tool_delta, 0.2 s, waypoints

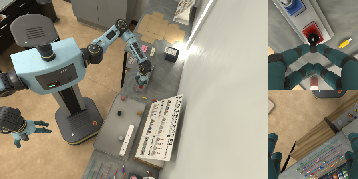R -369 799 189, 0 100 0, 85 0 52, 112, tips 19 -66 131, 19 66 131, -19 66 131, -19 -66 131. L 188 1086 703, 0 100 1, 61 1 -79, 9, tips 19 12 131, 19 -13 130, -19 -7 128, -19 7 128. Base. Camera 1198, 11 86 50, 99 -13 0

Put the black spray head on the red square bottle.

R500500500500500500500 L500500500500500500491t500494498i498509496m500503499r500497498 B500500500
